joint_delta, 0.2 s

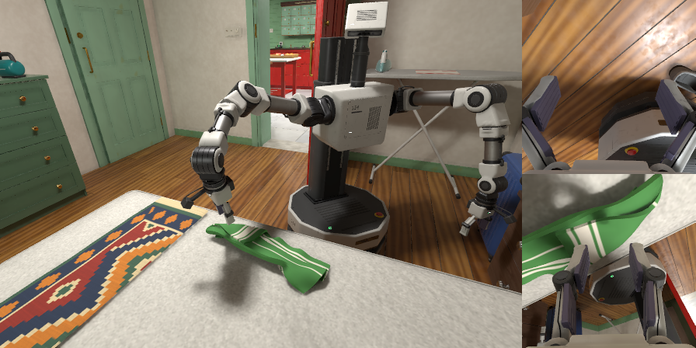R joints 139 62 58 -44 -84 43, 410 -715 640, -21 17 -96, -94 -29 15, 42. L joints 107 0 89 0 -17 0, 563 248 407, 0 0 -100, 0 -100 0, 96. Torso joints 325. Camera 1101 -828 1122, -85 29 -45, 33 94 -3

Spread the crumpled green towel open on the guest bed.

R499467542470526542500 L500500500501500499500
